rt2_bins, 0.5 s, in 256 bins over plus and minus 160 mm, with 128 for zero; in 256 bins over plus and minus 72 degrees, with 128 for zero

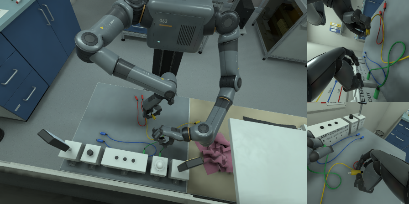R 451 -63 75, 26 25 -93, 19 -96 -20, 0, tips 15 34 107, 25 55 109, 6 45 63, -14 43 56. L 590 -29 96, 47 -52 -72, 46 84 -30, 11, tips 17 -27 108, 26 -66 109, 6 -44 75, -13 -40 67. Base. Camera 782 -77 793, -51 1 -86, -10 99 7

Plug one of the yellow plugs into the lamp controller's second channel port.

0 181 74 102 145 143 78 255 128 131 126 128 126 126 128 128 128 128 128 128 129 128 128 128 128 128 227 128 128 128 128 128 128 128 128 128 128 128 128 128 128 128
